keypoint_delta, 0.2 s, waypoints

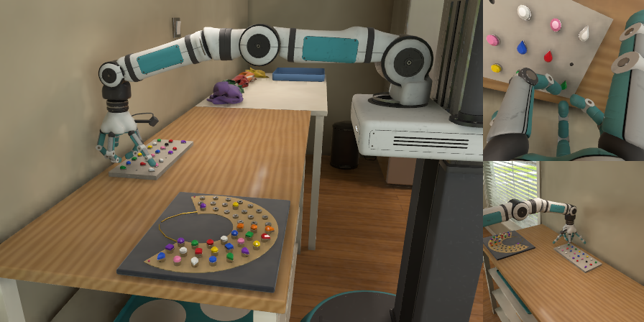R -356 401 1115, -3 100 0, -74 -3 -67, 22, tips 0 -19 133, 113 -36 129, 11 15 133, -11 15 133, -113 -36 129. Base. Camera 444, 0 34 94, 100 1 0

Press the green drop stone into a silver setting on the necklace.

R498500501506500504500501498t500501501i500500500m500500500r500500500l500500500 B500500500
